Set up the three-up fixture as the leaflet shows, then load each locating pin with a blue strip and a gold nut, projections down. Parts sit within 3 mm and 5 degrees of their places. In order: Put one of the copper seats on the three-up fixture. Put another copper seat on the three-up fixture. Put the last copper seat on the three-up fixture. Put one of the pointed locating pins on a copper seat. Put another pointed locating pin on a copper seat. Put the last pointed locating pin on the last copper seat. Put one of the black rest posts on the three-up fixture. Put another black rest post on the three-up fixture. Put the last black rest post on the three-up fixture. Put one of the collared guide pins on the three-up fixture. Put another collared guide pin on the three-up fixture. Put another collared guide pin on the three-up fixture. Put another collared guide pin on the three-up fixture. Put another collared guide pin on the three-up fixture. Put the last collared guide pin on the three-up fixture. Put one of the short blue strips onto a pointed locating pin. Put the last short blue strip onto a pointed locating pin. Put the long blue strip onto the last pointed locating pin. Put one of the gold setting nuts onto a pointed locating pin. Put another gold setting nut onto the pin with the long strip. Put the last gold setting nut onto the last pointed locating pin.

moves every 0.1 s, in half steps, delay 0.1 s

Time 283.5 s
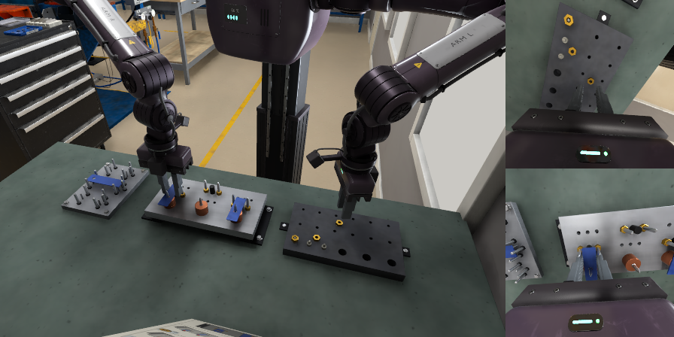C538 R449626390500600500596500473024e404516434 L550625373500600500497500600023e613522392

R499502503
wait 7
R499500503
hold
R499500503500500500515
R499500503500500500510
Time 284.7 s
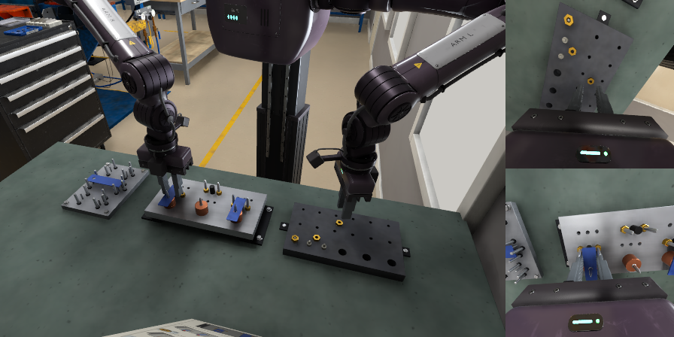C538 R449626391500600500596500473024e404517434 L550625373500600500497500600023e613522392

hold
hold
hold
hold
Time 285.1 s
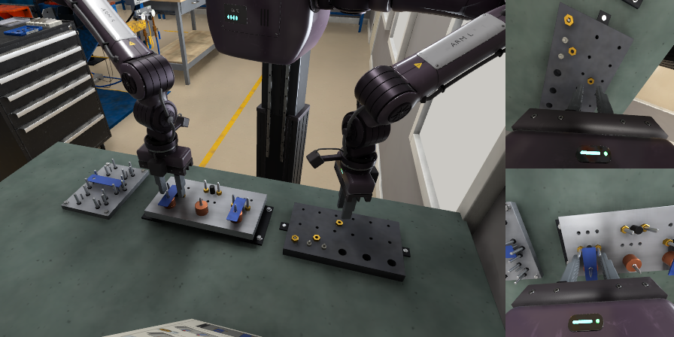C538 R449627390500600500596500473036e404517434 L550625373500600500497500600023e613522392

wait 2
R498494501
R497490499
R500486500
R500480500
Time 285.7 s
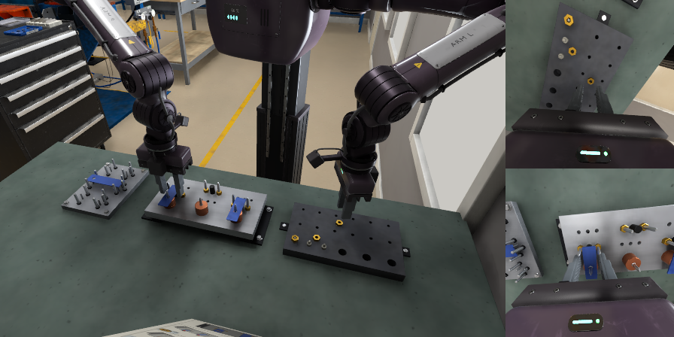C538 R449626390500600500596500473034e404516434 L550625373500600500497500600023e613522392

R498476501
R499476503
R497478504
R496478504
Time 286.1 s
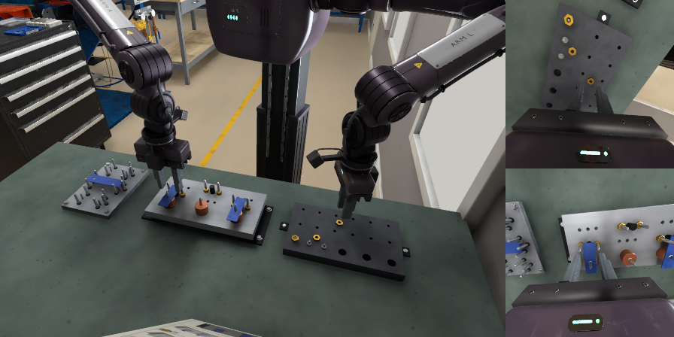C538 R449621390500600500596500474034e404513435 L550625373500600500497500600023e613522392

R494478505e497482504
R490478507499504498506
R482486509499508498500
R475494513500512500500
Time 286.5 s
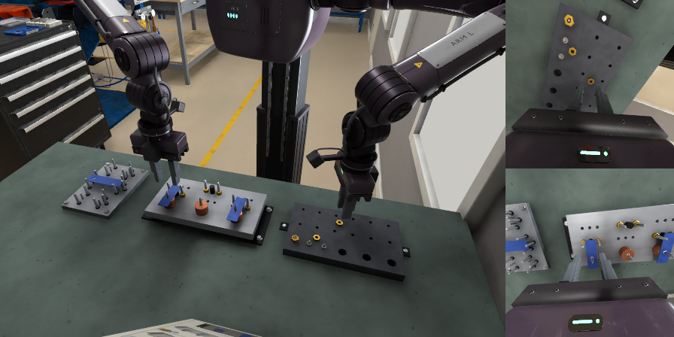C538 R448616390500600500596500472034e402510437 L550625373500600500497500600023e613521392

R468496516500520500500
R462498519500526500500
R458498519500530500500
R458498519500534500500
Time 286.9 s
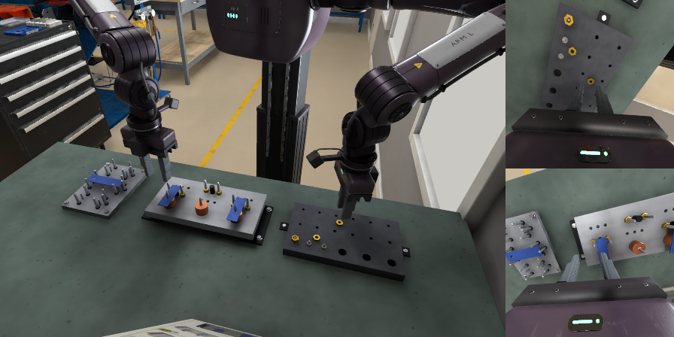C538 R441615393500600500591500459040e397510442 L550625373500600500497500600023e613522392

R461500515500534500500
R462500514500534500500
R464498513500534500500
R466498513500532500500
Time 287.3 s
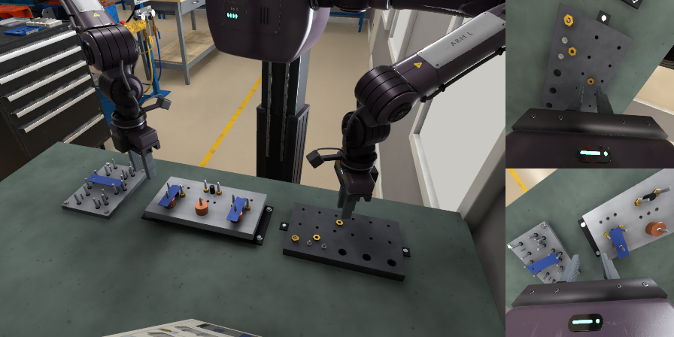C538 R432615396500600500577500436040e392511449 L550625373500600500497500600023e613522392

R467500514500532500500
R468500516500534500500e489500519
R470498515500534500500
R469498513500534500500
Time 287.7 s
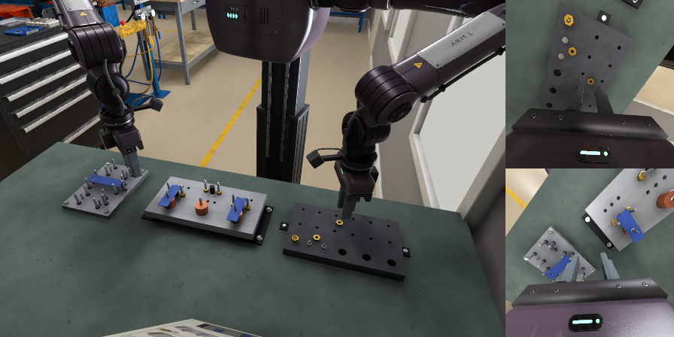C538 R425615399500600500558500418040e388512454 L550625373500600500497500600023e613522392

R470500515500532500500
R469498513500532500500
R469498513500534500500
R470500515500534500500
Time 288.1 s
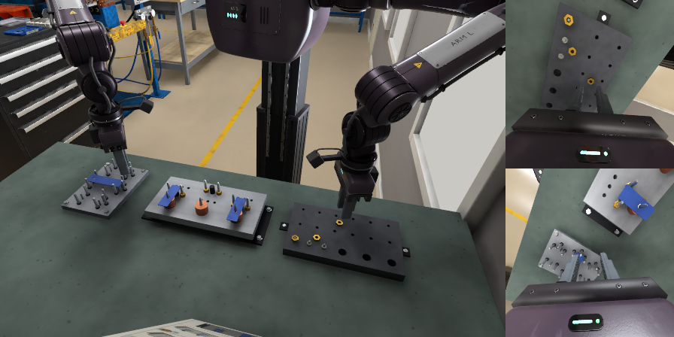C538 R418615402500600500535500406040e385513460 L550625373500600500497500600023e613522392

R468502516500532500500
R463500516500532500500
R463498516500534500500
R464500518500534500500
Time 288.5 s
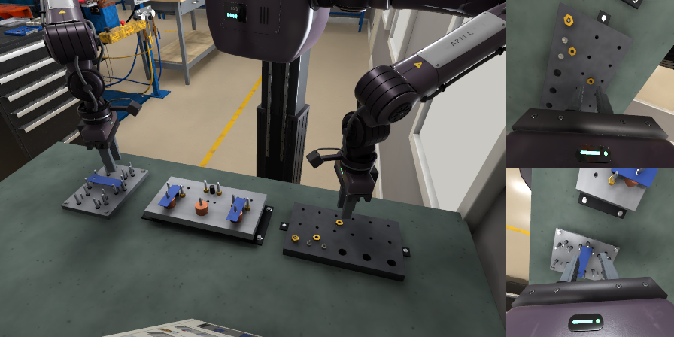C538 R410615405500600500510500400040e383514466 L550625373500600500497500600023e613522392

R463504516500530500500
R465508515500528500500
R471516513500524500500e499506507
R478524509501520502500 Le498502496
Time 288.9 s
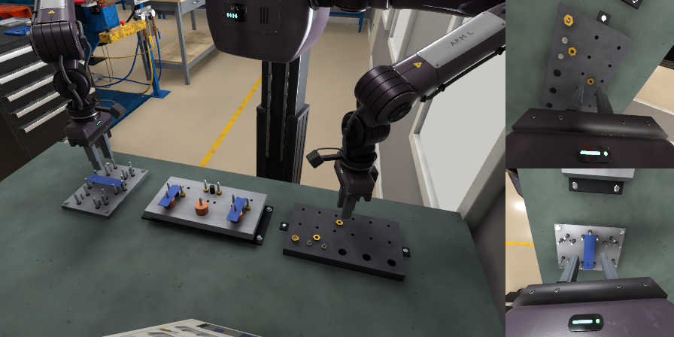C538 R402616408500600500485500401040e381516472 L549625373500600500497500600023e613522392

R487528506501514502500
R496532504500508500500
R497532504
R498524501
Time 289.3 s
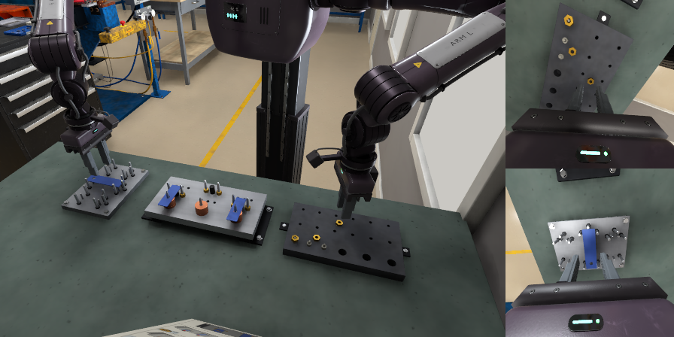C538 R399623409500600500474500403040e381517471 L549625373500600500497500600023e613522392

R499516503
R501508502
R502504504
hold
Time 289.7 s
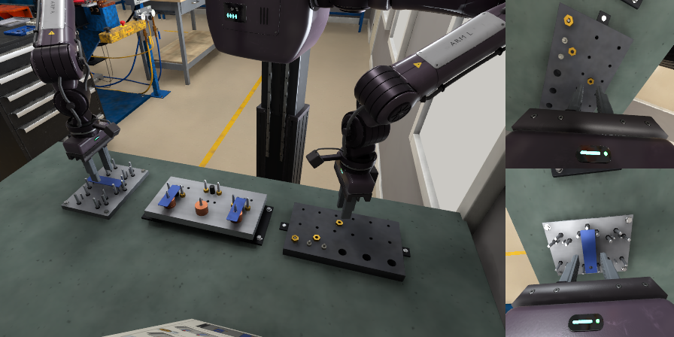C538 R399627409500600500474500404040e381519470 L549625373500600500497500600023e613522392

hold
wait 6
R501500502
R501504502
R498504501
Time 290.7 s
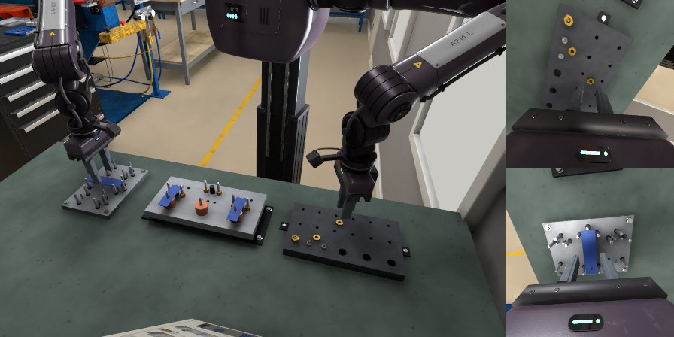C538 R399628409500600500474500404040e381520470 L549625373500600500497500600023e613522392

R498504501
R501504502
R501504502
R499506503
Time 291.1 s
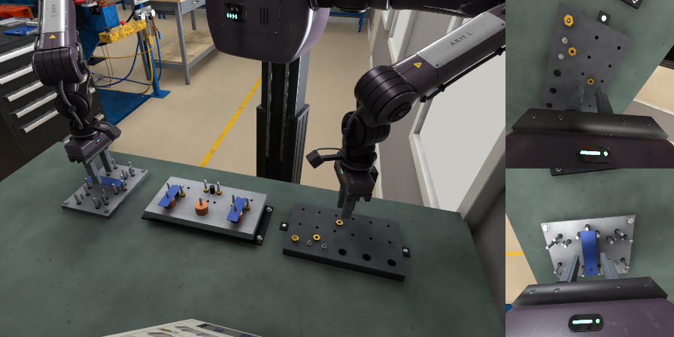C538 R399629409500600500474500403040e381520470 L549625373500600500497500600023e613522392

R499508503
R499508503
R499506503
R501506502
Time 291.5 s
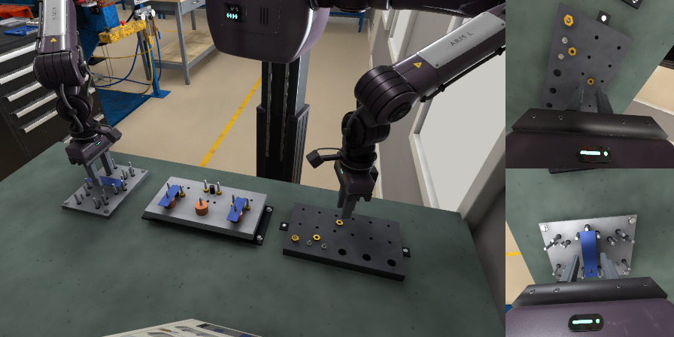C538 R398631409500600500474500404040e382521469 L549625373500600500497500600023e613522392

R501508502
R499508503
R499508503
hold
